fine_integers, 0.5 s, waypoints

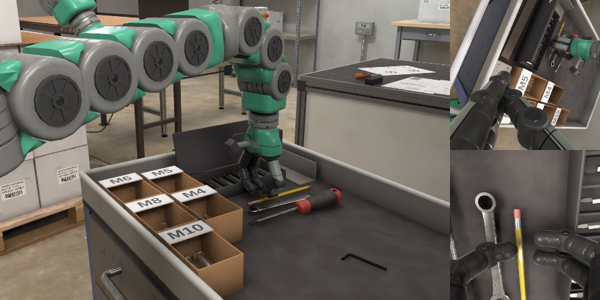R 810 -1 821, 0 0 -100, 2 100 0, 15, tips 0 -16 129, 12 17 131, -12 16 131. L 638 235 1021, 37 -47 -80, 34 -73 59, 0, tips 0 -23 143, 12 -26 158, -12 -24 158. Camera 249 -690 1224, 53 78 -33, 83 -56 0
81045,-147,82105,351,31407,58,1541,0,-1623,12903,1152,1697,13057,-1152,1558,13060,63816,23471,102122,24608,6027,3534,0,0,-2261,14273,1152,-2589,15782,-1151,-2388,15755

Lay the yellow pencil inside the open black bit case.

80987,-887,80648,361,31399,30,1420,0,-1618,12906,1151,1597,13057,-1152,1539,13060,63820,23460,102121,24610,6023,3534,0,0,-3666,13269,1151,-1505,15678,-1152,-1151,15585
